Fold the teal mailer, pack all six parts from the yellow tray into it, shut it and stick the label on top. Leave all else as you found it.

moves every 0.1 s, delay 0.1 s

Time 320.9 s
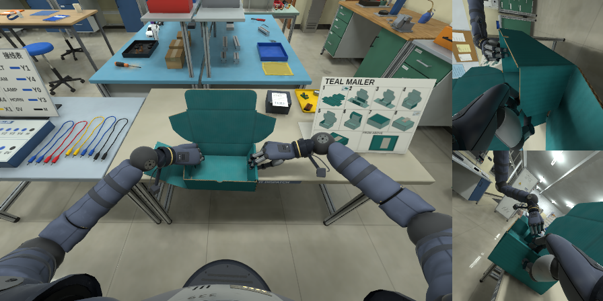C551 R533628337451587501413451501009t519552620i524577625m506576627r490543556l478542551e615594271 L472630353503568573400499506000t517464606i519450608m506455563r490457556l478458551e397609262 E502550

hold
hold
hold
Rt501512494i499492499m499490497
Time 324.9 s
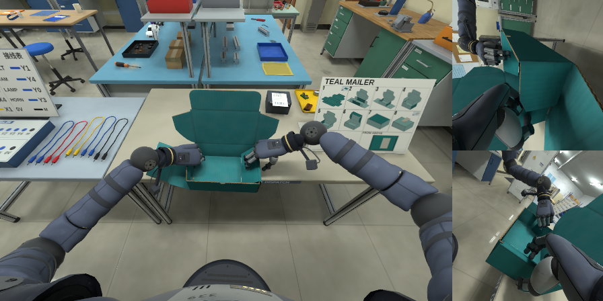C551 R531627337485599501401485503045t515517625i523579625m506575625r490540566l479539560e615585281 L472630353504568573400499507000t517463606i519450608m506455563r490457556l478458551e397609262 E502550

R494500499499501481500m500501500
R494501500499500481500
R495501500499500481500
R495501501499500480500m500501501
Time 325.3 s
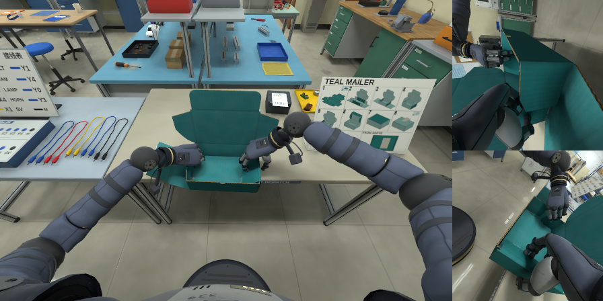C551 R529628337513599500401513504044t515517625i523576625m506576625r490540566l479539560e609580290 L472630353504568573400499507000t517463606i519450608m506455563r490457556l478458551e397609262 E502550

R495502501499500480500
R495503501499500481500
R495503500499500481500
R496502500499500485500
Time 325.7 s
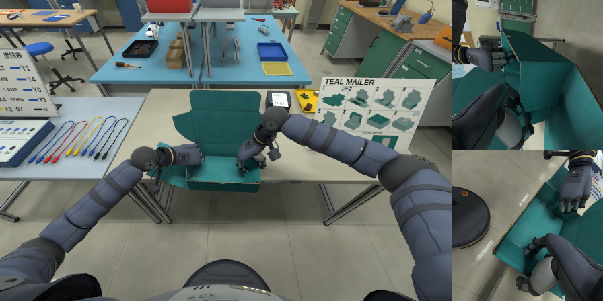C551 R528628337544590498410544504045t515517625i523576625m506577625r490540566l479539560e598576300 L472630353504568573400499507000t517463606i519450608m506455563r490457556l478458551e397609262 E502550

R498501500500500492500
R500500500
Rm500501500
hold
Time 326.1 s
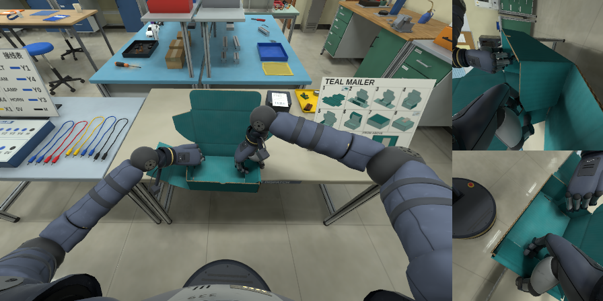C551 R528628337547588498412547504045t515517625i523576625m506578626r490540566l479539560e595575302 L472630353504568573400499507000t517463606i519450608m506455563r490457556l478458551e397609262 E502550

hold
hold
Rm500499500
R501501500 Lt502479485i505520483
R504503499500500501500
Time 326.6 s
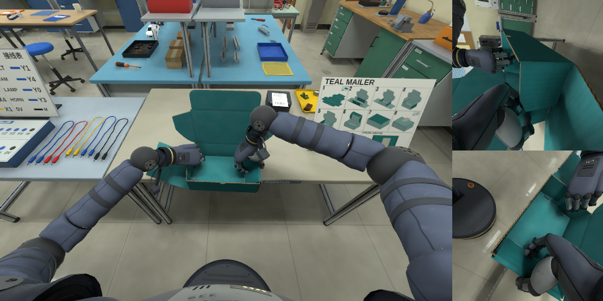C551 R528628337547588498412547504046t515517625i523576625m506578625r490540566l479539560e595575302 L472630353504568573400499507000t516463606i519450608m506455563r490457556l478458551e397609262 E502550

R506504498500500502500
R506506498500500502500
R505507499500500502500e507500496
R503508500500500503500
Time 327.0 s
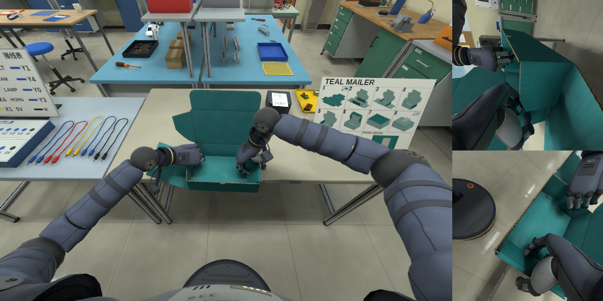C551 R530630336545589499411545504045t515517625i523576625m506578625r490540566l479539560e598576300 L472630353504568573400499507000t516463606i519450608m506455563r490457556l478458551e397609262 E502550

R502508500i500500501
hold
hold
hold
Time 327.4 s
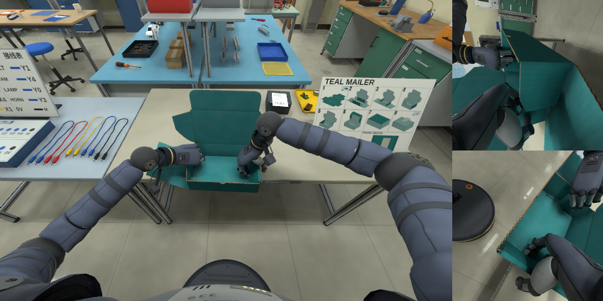C551 R530632336543590499410543504045t515517625i523577626m506577625r490540566l479539560e599576299 L472630353504568573400499507000t516463606i519450608m506455563r490457556l478458551e397609262 E502550

Rt500505500i500499500m500495500
hold
Rt500505500m500500499
Rt500504500m500501500
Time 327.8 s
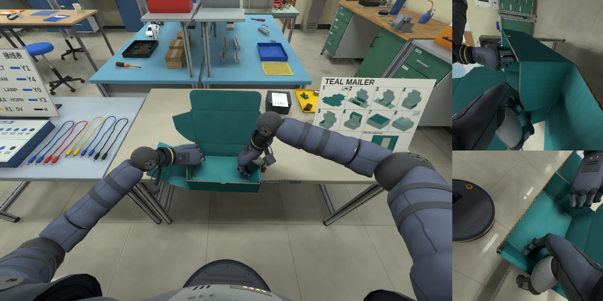C551 R530632336543590499410543504040t515521625i523576626m506576625r490540566l479539560e599576299 L472630353504568573400499507000t516463606i519450608m506455563r490457556l478458551e397609262 E502550

Rt500504500m500501500
Rt500504500
Rt500504500
Rt500510498i500493499m500494499r500500499l500500499
Rt502524492i499484497m499486496r500500497l500500497
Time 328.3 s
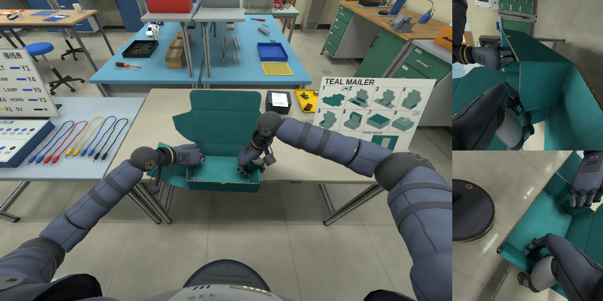C551 R530632336543590499410543504032t515529624i524575626m506576625r490540565l479539559e599576299 L472630353504568573400499507000t516463606i519450608m506455563r490457556l478458551e397609262 E502550

Rt504536484i498477494m499479493
Ri498478494m499479492r500500497l501500497
Rt503531486i498480494m500480493r500500497
R498500501500500500500t503528486i498485495m500488496l501501498
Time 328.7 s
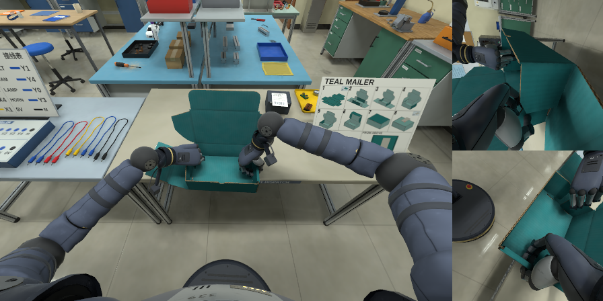C551 R531632336542591499410543504007t516539621i523560623m506561621r490541562l479540556e600576299 L472630353504568573400499506000t516463606i519450608m506455563r490457556l478458551e397609262 E502550

Rt503529485r500500497l500500498
Rt503531485m500490497l500500498
Rr500501497l500500498
Rm499489496l500501498
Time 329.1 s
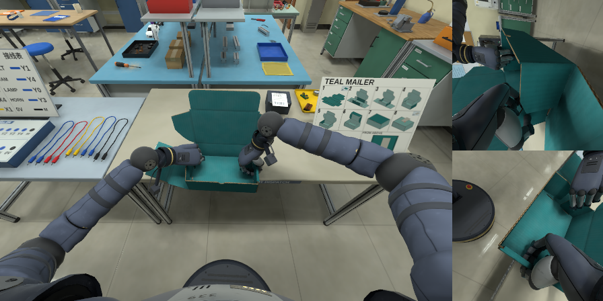C551 R531632336542591499409542504007t517539622i522560623m506561622r490542560l479540554e600576298 L472630353504568573400498506000t516463606i519450608m506455563r490457556l478458551e397609262 E502550

Rt502530484r500501497l500501498
Ri499488496m499488495l500501498
hold
hold
R500500501500500500500
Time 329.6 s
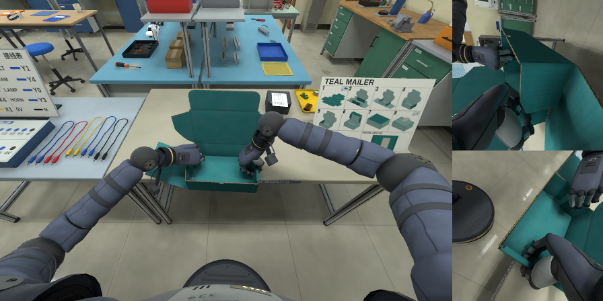C551 R531632336541591498409541504007t516539622i523560623m505561622r490542557l478541551e600577298 L472630353504568573400498506000t516463606i519450608m506455563r490457556l478458551e397609262 E502550

hold
hold
Rt502529485m500487494r499501499l500501500
R500500500500500500500
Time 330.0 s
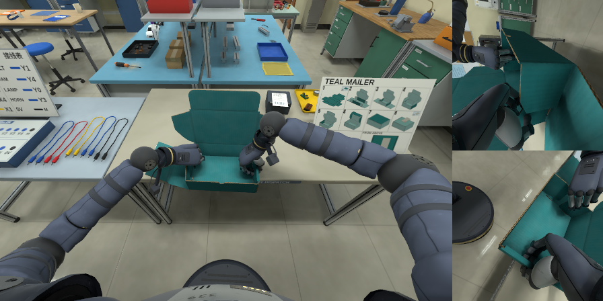C551 R531632336540592499408540504007t516539622i523561623m506561622r490543556l478541551e601577298 L472630353504568573400498506000t516463606i519450608m506455563r490457556l478458551e397609262 E502550

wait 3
Rt501526486i499489496m499487493
Rt500523489i499491497m500488494
Rt500521491i499492498m500489495
R499496501t500519492i499493498m500490495
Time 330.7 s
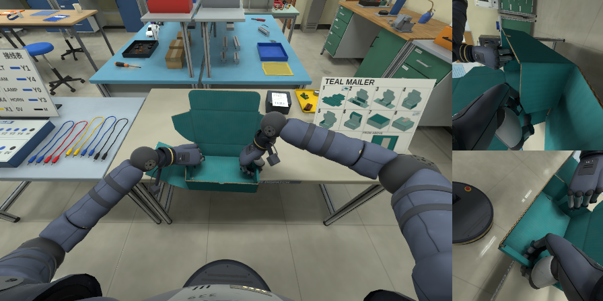C551 R531632336539592499408539504007t516540622i523561624m506561622r489543556l478542551e601577297 L472630353504568573400499506000t516463606i519450608m506455563r490457556l478458551e397609262 E502550

R498490501500501502500t499518492i499494498
R499488501500501508500t499516493m499491495
R501490501501500513500t499518493i499492498m499489495
R502494501501500516500t500518493i500494498m500491496
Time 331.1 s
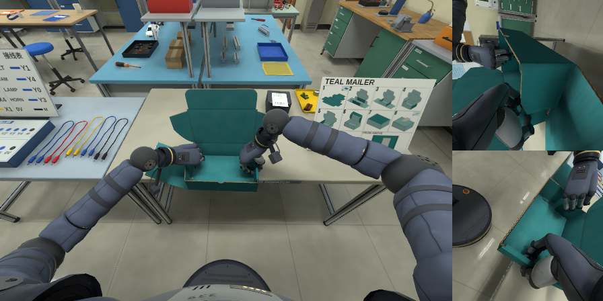C551 R531629336532595498405532504006t515539622i523560624m505559621r489544556l478542551e605577295 L472630353504568573400499506000t517464606i519450608m506455563r490457556l478458551e397609262 E502550

R503497500500500517500t500518493i500496499m500494497
R503499500500500518500t500515495i500500501m500496499
R504499500501500518500t499512496i500502501m500499500
R503503501501501512500t499509497i501503501m500501501
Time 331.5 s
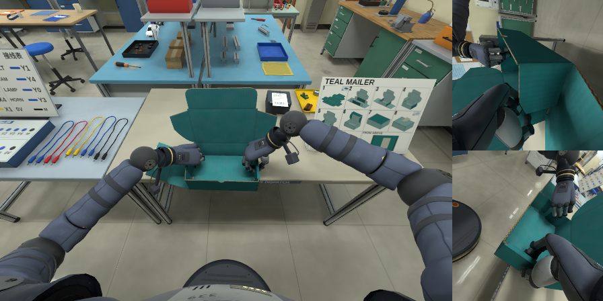C551 R531628336508600500400508504006t515537624i523558624m506557621r489544556l478542551e612581287 L472630353504568573400499506000t516463606i519450608m506455563r490457556l478458551e397609262 E502550

R501507501500501505500t500505499i500501500m500503502
R500509501t501502499i500501500m500503502
R499509500t501501499i500502500m500504501r500499500l501499500
R499509500t501496500i500501501m501501502r501497507l501497506
